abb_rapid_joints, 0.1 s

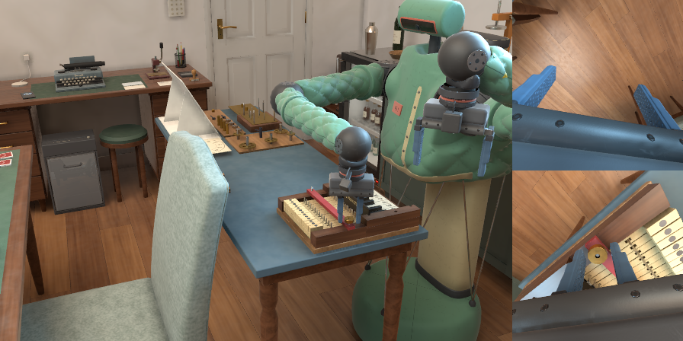R joints 92 -16 -88 74 -89 91 27, 628 448 900, 0 0 -100, 89 -46 0, 35. L joints 148 82 -121 91 97 -116 49, 597 753 1165, 0 0 -100, -64 77 0, 110. Torso joints 526. Camera 1269 1499 1557, -31 -86 -39, -94 35 -2
T_ROB_R: MoveAbsJ [92.4,-15.9,-88.0,73.8,-88.6,91.5,26.9], vmax, fine, tool0;
T_ROB_R: g_MoveTo 35.3;
T_ROB_L: MoveAbsJ [148.3,82.2,-121.0,91.3,97.4,-116.1,48.6], vmax, fine, tool0;
T_ROB_L: g_MoveTo 110.0;
Set_torso [525.8];

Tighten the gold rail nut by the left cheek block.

T_ROB_R: MoveAbsJ [92.4,-15.9,-88.0,73.8,-88.6,91.6,0.3], vmax, fine, tool0;
